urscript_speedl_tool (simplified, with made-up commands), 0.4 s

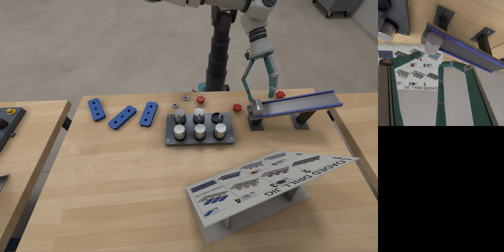R 292 494 455, 25 67 -70, 94 -34 1, 40, tips 0 -66 199, 6 3 200, -6 3 199. Base. Camera 679, -2 84 54, 100 3 0

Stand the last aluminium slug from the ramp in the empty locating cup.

speedl(in_tool([0.002, -0.001, 0.002, 0.00, 0.00, 0.00]), a=5)
rq_move(197)
set_thumb([0.000, 0.000, 0.000])
set_index([0.000, 0.000, 0.000])
set_middle([0.000, 0.000, 0.000])
set_base([0.000, 0.000, 0.000])
